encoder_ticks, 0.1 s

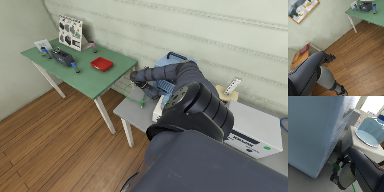R joints 30 67 -56 79 68 -105 -163, 312 -565 32, -5 -27 -96, -100 5 3, 4, tips 19 33 107, 18 58 108, 6 45 63, -10 43 56, -22 42 51. L joints 72 52 -36 134 70 -114 62, 430 219 413, 0 0 -100, -100 0 0, 96, tips 15 12 123, 21 -106 124, 4 -106 125, -13 -107 122, -28 -104 102. Torso joints 772. Base. Head -58 50. Camera 91 -65 679, 34 -55 -77, -85 -53 0
2387,2815,1409,2944,2823,855,193,4,19,33,107,18,58,108,6,45,63,-10,43,56,-22,42,51,2865,2638,1636,3569,2844,751,2754,96,15,12,123,21,-106,124,4,-106,125,-13,-107,122,-28,-104,102,772,0,0,2048,1389,2616

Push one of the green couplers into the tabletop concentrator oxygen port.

2387,2815,1409,2940,2822,857,189,0,19,39,104,20,50,104,6,45,62,-11,43,56,-21,42,51,2865,2638,1636,3569,2844,751,2754,96,15,12,123,21,-106,124,4,-106,125,-13,-107,122,-28,-104,102,772,0,0,2048,1391,2616
